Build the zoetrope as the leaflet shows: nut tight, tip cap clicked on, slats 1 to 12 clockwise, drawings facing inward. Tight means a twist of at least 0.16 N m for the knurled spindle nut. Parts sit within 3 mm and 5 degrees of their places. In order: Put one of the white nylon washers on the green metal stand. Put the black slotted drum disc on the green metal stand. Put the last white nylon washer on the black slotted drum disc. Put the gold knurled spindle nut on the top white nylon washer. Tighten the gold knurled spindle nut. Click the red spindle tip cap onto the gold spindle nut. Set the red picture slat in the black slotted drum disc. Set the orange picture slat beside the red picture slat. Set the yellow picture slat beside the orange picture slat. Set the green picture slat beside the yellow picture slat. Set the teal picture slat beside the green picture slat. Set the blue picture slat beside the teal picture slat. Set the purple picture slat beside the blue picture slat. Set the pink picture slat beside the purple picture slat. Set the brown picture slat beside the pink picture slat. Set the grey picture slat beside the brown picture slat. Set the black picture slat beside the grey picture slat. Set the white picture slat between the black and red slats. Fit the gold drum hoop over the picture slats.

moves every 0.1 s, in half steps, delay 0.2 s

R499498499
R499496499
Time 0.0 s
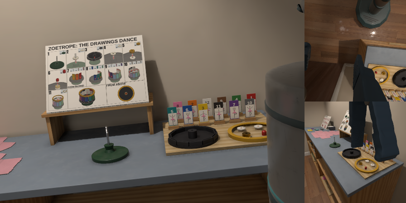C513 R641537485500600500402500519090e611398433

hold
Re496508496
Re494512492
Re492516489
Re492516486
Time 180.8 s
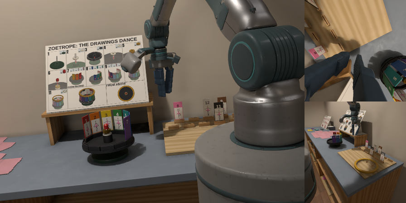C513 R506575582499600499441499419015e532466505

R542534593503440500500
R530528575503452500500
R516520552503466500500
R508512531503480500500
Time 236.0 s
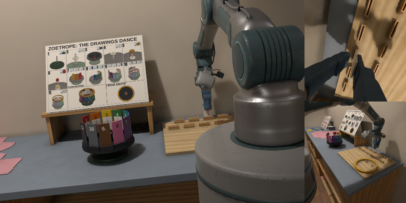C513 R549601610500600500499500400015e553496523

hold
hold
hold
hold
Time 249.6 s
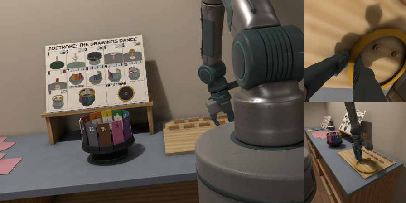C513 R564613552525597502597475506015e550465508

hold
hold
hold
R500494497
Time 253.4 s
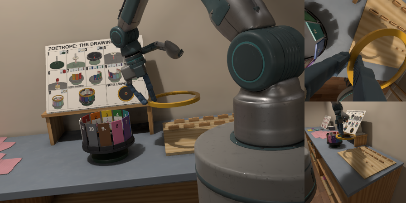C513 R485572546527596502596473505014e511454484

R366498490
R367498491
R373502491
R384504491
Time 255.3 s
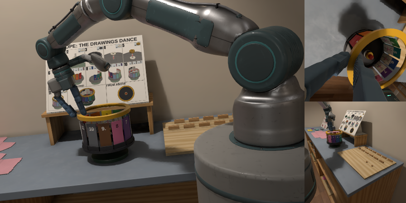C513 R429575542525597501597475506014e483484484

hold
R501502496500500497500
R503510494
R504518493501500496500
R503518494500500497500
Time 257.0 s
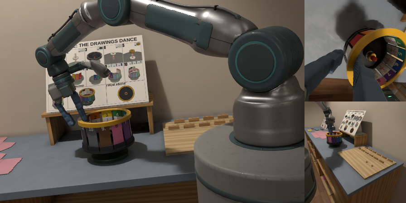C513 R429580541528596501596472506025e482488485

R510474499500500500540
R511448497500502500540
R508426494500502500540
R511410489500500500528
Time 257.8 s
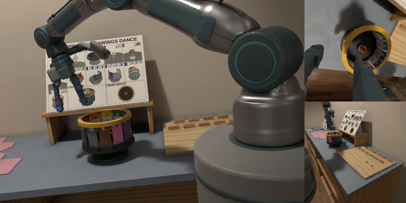C513 R432561539528596501596472505070e487474481

R508472492
R506486494
hold
hold
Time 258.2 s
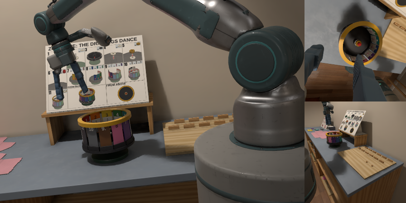C513 R434553537528596501596472505070e489470479

hold
hold
hold
hold
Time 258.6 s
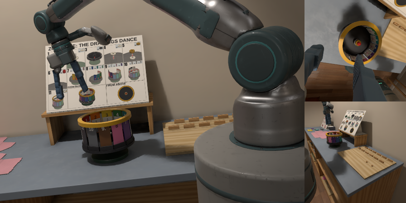C513 R434553537528596501596472505070e489470479

hold
hold
hold
hold
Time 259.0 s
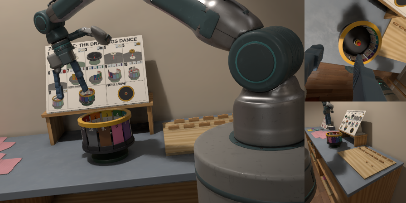C513 R434553537528596501596472505070e489470479

done
